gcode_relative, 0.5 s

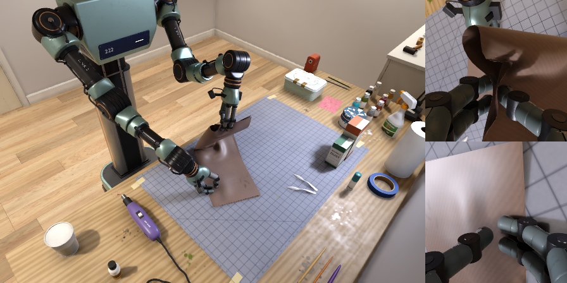R 666 -23 20, 27 47 -84, -41 -73 -54, 4, tips 0 -11 146, 12 10 147, -12 10 146. L 616 74 254, 16 -33 -93, -85 42 -30, 0, tips 0 8 147, 12 -7 148, -12 -7 148. Camera 1114 -515 916, -49 52 -70, 70 71 4

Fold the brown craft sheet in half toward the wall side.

T1 G91 G1 X0.0 Y0.0 Z0.0 A0.0 B0.0 C0.0 S12.7
T1 M100 (index) 0.0 0.9 0.1
T2 G91 G1 X40.2 Y-20.1 Z-33.9 A9.4 B6.6 C1.3 S0.0
